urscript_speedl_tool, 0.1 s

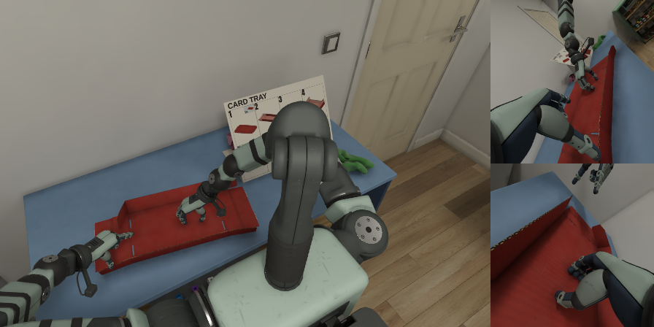R -169 897 629, 0 100 0, -100 0 -10, 39, tips 13 16 104, 17 67 105, 3 69 105, -10 70 102. L -344 813 471, 19 93 32, -47 37 -80, 61, tips 13 11 103, 12 -89 104, 5 -37 63, -8 -34 56. Base. Camera 911, 0 71 71, 100 0 0

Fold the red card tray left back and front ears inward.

speedl(in_tool([0.000, 0.000, 0.000, 0.00, 0.00, 0.00]), a=5) # right
rq_move(108) # right
set_thumb([0.000, 0.000, 0.000]) # right
set_index([0.000, 0.000, 0.000]) # right
set_middle([0.000, 0.000, 0.000]) # right
set_ring([0.000, 0.000, 0.000]) # right
speedl(in_tool([-0.003, 0.031, 0.074, 0.00, 0.00, 0.00]), a=5) # left
rq_move(61) # left
set_thumb([0.000, 0.000, 0.000]) # left
set_index([0.000, 0.000, 0.000]) # left
set_middle([0.000, 0.000, 0.000]) # left
set_ring([0.000, 0.000, 0.000]) # left
set_base([0.000, 0.000, 0.00])
